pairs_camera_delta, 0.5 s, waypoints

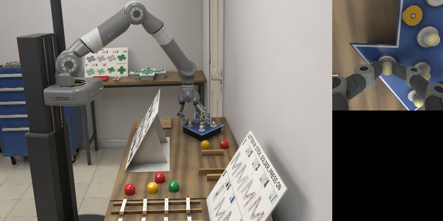R 129 58 2039, 8 96 27, 99 -5 -12, 13, tips 0 -20 175, 30 94 176, 0 16 177, -30 95 177. Base. Camera 700, -3 -96 -28

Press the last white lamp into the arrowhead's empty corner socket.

position x=+0 y=-9 z=-2 rotation rx=+0.0 ry=-0.5 rz=-0.3 grip=+23 thumb thumb_x=+0 thumb_y=-14 thumb_z=+1 index index_x=+0 index_y=+13 index_z=-7 middle middle_x=+0 middle_y=+15 middle_z=+1 ring ring_x=+0 ring_y=+12 ring_z=-6 | base forward=+0 left=+0 turn_left=+0.0
